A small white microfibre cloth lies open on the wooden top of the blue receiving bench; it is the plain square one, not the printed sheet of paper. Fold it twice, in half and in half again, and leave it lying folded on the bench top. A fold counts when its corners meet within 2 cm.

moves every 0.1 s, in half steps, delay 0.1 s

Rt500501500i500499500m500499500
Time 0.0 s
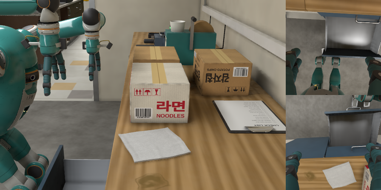C520 R435575480501600500501500600126t500425646i512574647m488574647e360523480 L448599585500600500500500400126t500575645i512426647m488426647e439555658

R521492505t500509500i500491500m500491500e522508495
R552476515t500512500i500488500m500488500e556510500
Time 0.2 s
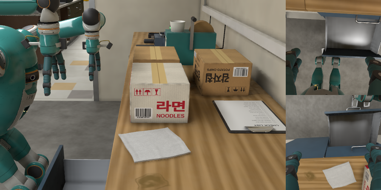C520 R436575480501600500501500600126t500426646i512573647m488573647e360523480 L448599585500600500500500400126t500575645i512426647m488426647e439555658

R552478513t500511500i500489500m500489500e554502505
R525490506t500508499i500490499m500490499e526498504
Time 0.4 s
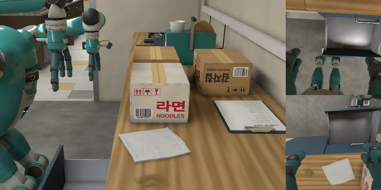C520 R442572482501600500501500600112t500435646i512563647m488563647e366524479 L448599585500600500500500400126t500575645i512426647m488426647e439556658

Rt500506500i500489500m500489500
Rt500506500i500489500m500489500
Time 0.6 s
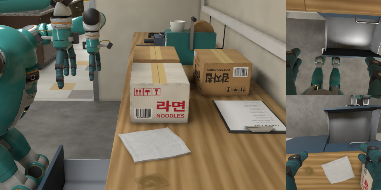C520 R443571482501600500501500600098t500441646i512556647m488556647e369524480 L448599585500600500500500400126t500575645i512426647m488426647e439555658

Rt500506500i500488500m500488500
Rt500507500i500489500m500489500
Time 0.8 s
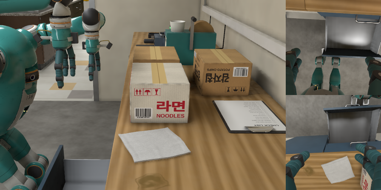C520 R443571482501600500501500600088t500444646i512549647m488549647e369524480 L448599585500600500500500400126t500575645i512426647m488426647e439555658

R501500496t500508500i500489500m500489500
R501502488503502497500t500508500i500488500m500488500
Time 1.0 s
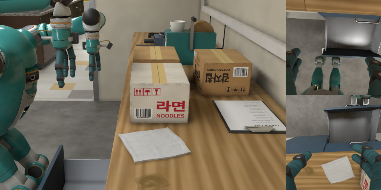C520 R443571482501600500501500600077t500448646i512543647m488543647e369524480 L448599585500600500500500400126t500575645i512426647m488426647e439555658

R502506478505504495500t500509500i500488500m500488500
R502508469505506495500t500509500i500489500m500489500
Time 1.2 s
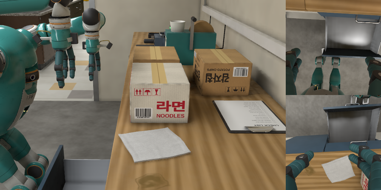C520 R444572480503600502502498600065t500453646i512535647m488535647e368526478 L448599585500600500500500400126t500575645i512426647m488426647e439555658

R501512463508508494500t500509500i500495500m500495500
R502516459510508492500t500511500i500496500m500496500
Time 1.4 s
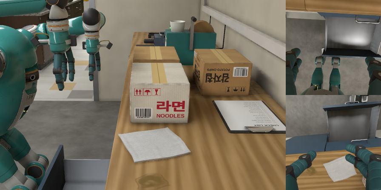C520 R444573476505600504505495600055t500459646i512530647m488530647e367528476 L448599585500600500500500400126t500575645i512426647m488426647e439555658

R503524455510508492500t500512500e493540469
R507532454512508493500t500503499i500495499m500495499e498548467
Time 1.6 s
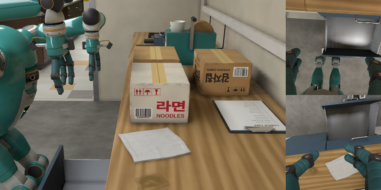C520 R444575471508599508508491599047t500466646i512529647m488529647e366532473 L448599585500600500500500400126t500575645i512426647m488426647e439555658

R511540455514506493500t500511497i500489497m500489497e503552466
R516546461514504493500t500504499i500497499m500497499e508554467
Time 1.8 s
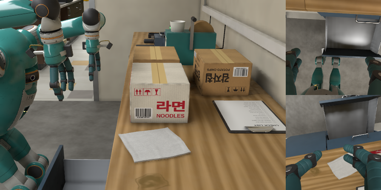C520 R445579466511598514510485598040t500469645i512525646m488525646e367538469 L448599585500600500500500400126t500575645i512426647m488426647e439555658

R522556469514504495500t500512498i500494499m500494499e518556471
R531564475513502497500t500498501i500506501m500506501e527562474
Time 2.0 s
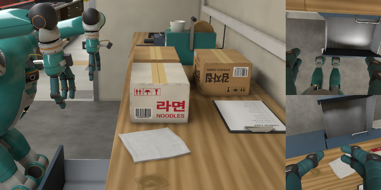C520 R448585463514597519511480597032t500474644i512523645m488523645e368544466 L448599585500600500500500400126t500575645i512426647m488426647e439555658

R538568487513500499500i500505501m500505501e536564478
R548568500511496499500e545560487
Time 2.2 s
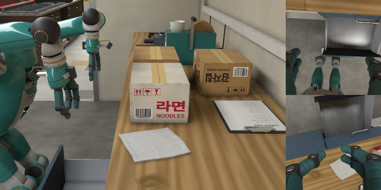C520 R451591461514596523511476596032t500475644i512524646m488524646e370548464 L448599585500600500500500400126t500575645i512426647m488426647e439555658

R554568514508494500500t500498501e553554495
R562564526506490500500e559546503
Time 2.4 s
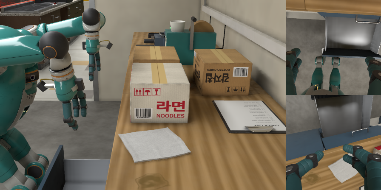C520 R457600462514595528509471595039t500471645i512527646m488527646e378557463 L448599585500600500500500400126t500575645i512426647m488426647e439555658

R567558537504486501500e569540511
R569550546500486502500e572534518
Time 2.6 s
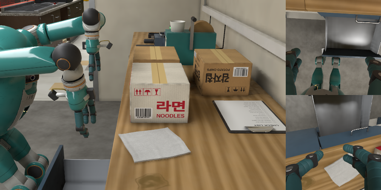C520 R465607466512595530504469595039t500471646i512527646m488527646e386562464 L448599585500600500500500400126t500575645i512426647m488426647e439555658

R571538555496484501500e574522527
R570528559492482500500e572512533
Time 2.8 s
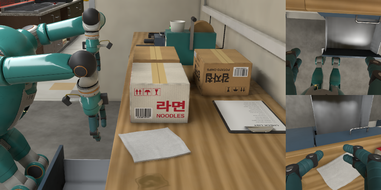C520 R472611472509595530499470595039t500471646i512527646m488527646e394565466 L448599585500600500500500400126t500575645i512426647m488426647e439555658

R569518561490482498500e571502537 Le500494502
R567508562486482497500e566494539
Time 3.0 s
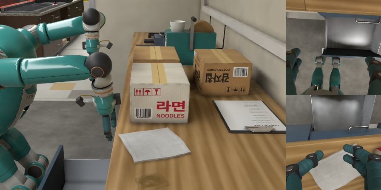C520 R478612477508596528493472596039t500471646i512527646m488527646e398565468 L448599585500600500500500400126t500575645i512426647m488426647e439555658

R561498561484482498500e563488545 Le502506500
R558484556483482496500e557480545
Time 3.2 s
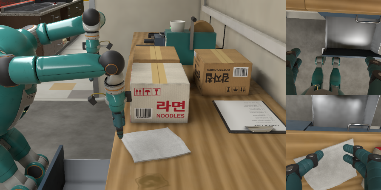C520 R487613485506597522485479597039t500471646i512527646m488527646e409564475 L448599585500600500500500400126t500575645i512426647m488426647e439555658

R551480550483484496500e548478545
R545474544483486496500e541474543 Le500494502
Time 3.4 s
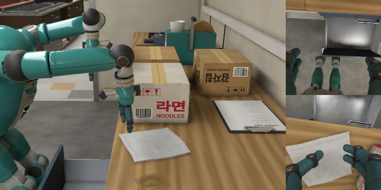C520 R492611490506598516479485597039t500471646i512527646m488527646e414562480 L448599585500600500500500400126t500575645i512426647m488426647e439555658

R540474539483488496500e535472542 Le502506500
R533474533485490494500e526474535
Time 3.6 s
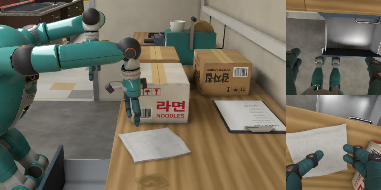C520 R497609494507599510474492596039t500471646i512527646m488527646e419559485 L448599585499600500500500400126t500575645i512426647m488426647e439555658

R528470528487492495500
R520478519489492495500
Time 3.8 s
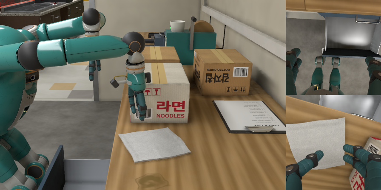C520 R500605497509599505471497596039t500471646i512527646m488527646e421556489 L448599585500600500500500400126t500575645i512426647m488426647e439556658

R515484514491494496500
R510490509
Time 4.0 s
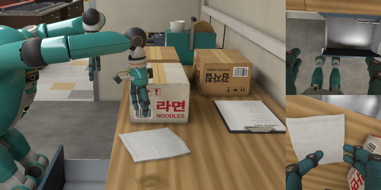C520 R501604499510599503469500595039t500471646i512527646m488527646e422556490 L448599585500600500500500400126t500575645i512426647m488426647e439556658

R505496505498500500500
hold
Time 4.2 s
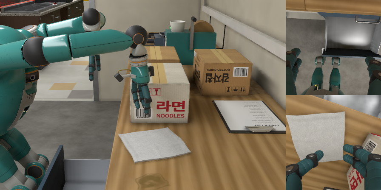C520 R502603499511599502468502595039t500471646i512527646m488527646e422555491 L448599585500600500500500400126t500575645i512426647m488426647e439556658

hold
R501526511497500503500
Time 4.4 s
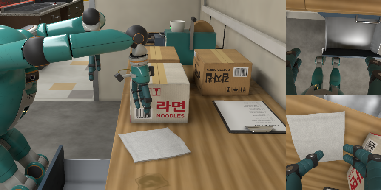C520 R502603499511599501468502595039t500471646i512527646m488527646e423555491 L448599585500600500500500400126t500575645i512426647m488426647e439556658

R505552520496502507500
R508566527496504509500
